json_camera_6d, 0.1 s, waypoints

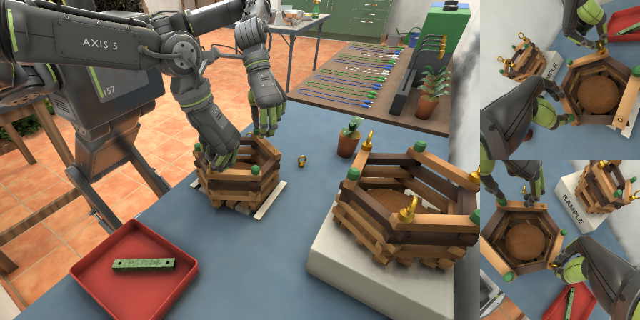R -59 4 533, -31 69 65, 92 40 0, 0, tips 16 37 124, 23 48 125, 6 55 125, -10 40 62, -21 39 56. L 53 -81 642, 1 78 62, -37 -58 73, 35, tips 15 -22 124, 24 -71 125, 7 -71 125, -10 -40 66, -21 -39 60. Base. Camera 482, -3 -78 -62
{"right": {"position": [-0.059, 0.004, 0.533], "rotation": [0.263, -0.598, 0.757, 0.915, 0.403, 0.000], "gripper": 0.000, "thumb": [0.016, 0.037, 0.124], "index": [0.023, 0.048, 0.125], "middle": [0.006, 0.055, 0.125], "ring": [-0.010, 0.040, 0.062], "little": [-0.021, 0.039, 0.056]}, "left": {"position": [0.053, -0.081, 0.642], "rotation": [-0.930, 0.238, -0.278, -0.366, -0.576, 0.731], "gripper": 0.035, "thumb": [0.015, -0.022, 0.124], "index": [0.024, -0.071, 0.125], "middle": [0.007, -0.071, 0.125], "ring": [-0.010, -0.040, 0.066], "little": [-0.021, -0.039, 0.060]}, "base": [0.000, 0.000, 0.000]}

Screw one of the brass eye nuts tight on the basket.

{"right": {"position": [-0.060, 0.005, 0.534], "rotation": [0.568, -0.515, 0.642, 0.781, 0.585, -0.221], "gripper": 0.000, "thumb": [0.017, 0.054, 0.118], "index": [0.022, 0.043, 0.123], "middle": [0.006, 0.046, 0.121], "ring": [-0.010, 0.040, 0.060], "little": [-0.020, 0.040, 0.055]}, "left": {"position": [0.052, -0.077, 0.646], "rotation": [-0.931, 0.241, -0.274, -0.364, -0.567, 0.739], "gripper": 0.034, "thumb": [0.017, -0.022, 0.124], "index": [0.024, -0.072, 0.125], "middle": [0.007, -0.072, 0.125], "ring": [-0.010, -0.040, 0.065], "little": [-0.021, -0.039, 0.060]}, "base": [0.000, 0.000, 0.000]}
